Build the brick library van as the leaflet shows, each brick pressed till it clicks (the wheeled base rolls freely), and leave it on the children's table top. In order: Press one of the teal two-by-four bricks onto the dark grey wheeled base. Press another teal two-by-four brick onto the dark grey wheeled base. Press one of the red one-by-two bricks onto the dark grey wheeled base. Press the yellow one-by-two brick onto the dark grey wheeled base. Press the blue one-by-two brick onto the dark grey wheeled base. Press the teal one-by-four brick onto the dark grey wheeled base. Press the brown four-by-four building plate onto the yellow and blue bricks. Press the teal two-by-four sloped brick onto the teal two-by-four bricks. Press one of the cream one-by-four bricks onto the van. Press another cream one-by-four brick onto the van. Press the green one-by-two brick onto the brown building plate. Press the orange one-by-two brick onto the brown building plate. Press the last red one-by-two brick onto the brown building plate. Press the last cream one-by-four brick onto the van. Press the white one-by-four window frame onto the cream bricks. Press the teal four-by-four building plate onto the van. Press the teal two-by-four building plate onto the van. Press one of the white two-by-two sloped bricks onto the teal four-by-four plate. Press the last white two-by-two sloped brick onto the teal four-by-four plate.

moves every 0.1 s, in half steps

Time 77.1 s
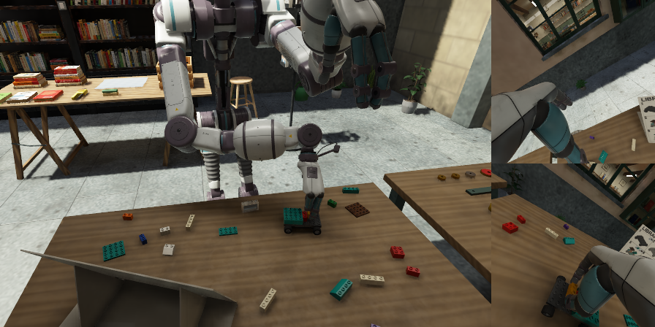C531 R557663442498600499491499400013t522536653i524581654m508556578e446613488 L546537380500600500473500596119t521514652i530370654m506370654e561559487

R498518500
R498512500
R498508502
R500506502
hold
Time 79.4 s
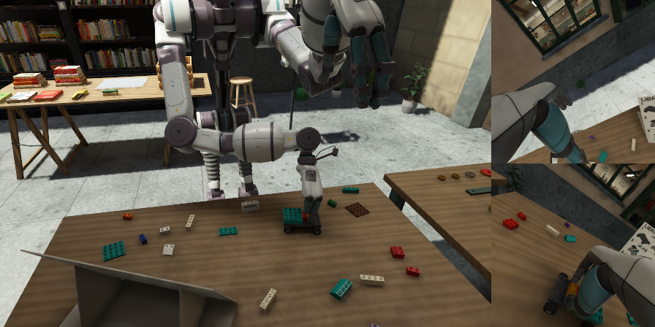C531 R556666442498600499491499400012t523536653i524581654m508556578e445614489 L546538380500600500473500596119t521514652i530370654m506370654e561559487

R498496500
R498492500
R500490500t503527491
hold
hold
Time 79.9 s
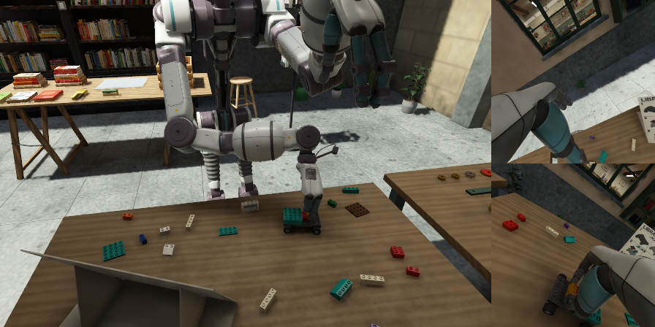C531 R556665442498600499491499400012t523536653i524581654m508556578e445614489 L546537380500600500473500596119t521514652i530370654m506370654e561559487

hold
hold
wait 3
R500506502500496500500e495496493
R498508504500492500500
R498508502
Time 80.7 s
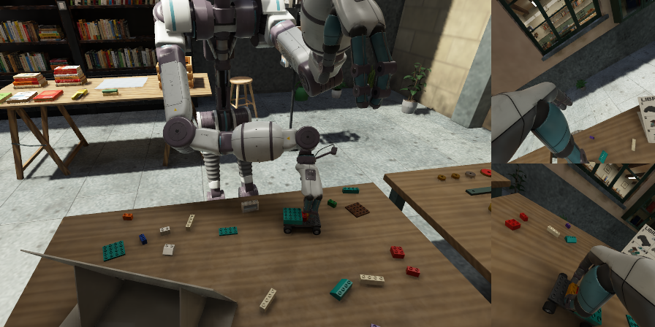C531 R556666443498600499494499400012t523536653i524581654m508556578e444613488 L546537380500600500473500596119t521514652i530370654m506370654e561559487

hold
R502502502
R502504500
R502506498
R498504496
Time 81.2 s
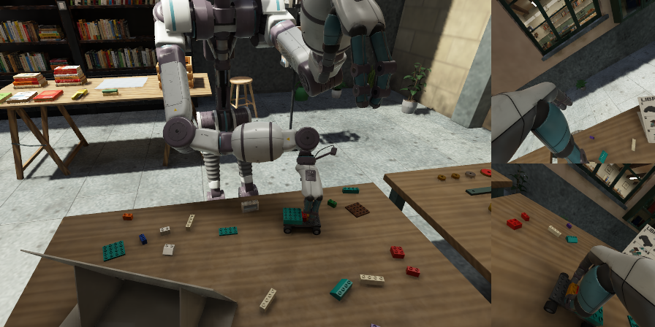C531 R556666443498600499494499400012t523536653i524581654m508556578e444613488 L546537381500600500473500596119t521514652i530370654m506370654e561559487

R497504494
hold
R500504500
R500504504
R500506502t502528491
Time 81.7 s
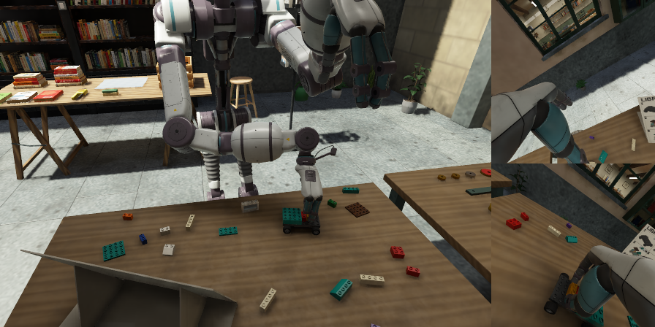C531 R556666442498600499494499400012t523536653i524581654m508556578e444613489 L546537380500600500473500596119t521514652i530370654m506370654e561559487

R500506498
hold
hold
Rt502524492i504475491
hold
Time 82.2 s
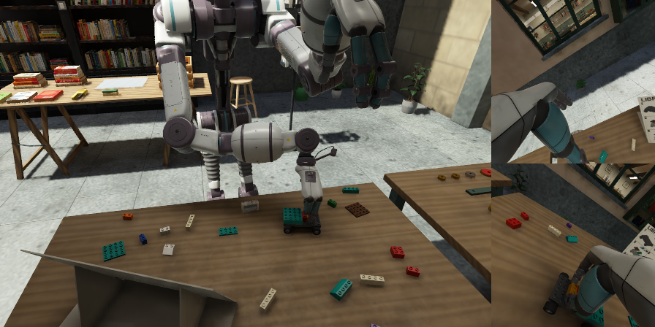C531 R556667442498600499494499400010t523538652i524580654m508556578e444614489 L546537380500600500473500596119t521514652i530370654m506370654e561559487

hold
hold
hold
Rt502523492i504476492
hold
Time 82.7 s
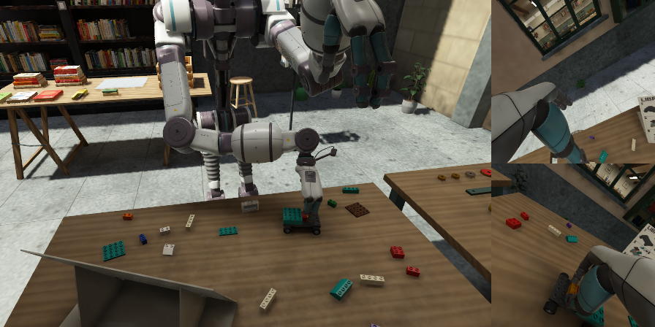C531 R556667442498600499494499400010t522538652i523580654m508556578e444614489 L546537380500600500473500596119t521514652i530370654m506370654e561559487

hold
hold
hold
hold
Rt502522493i504477492
hold
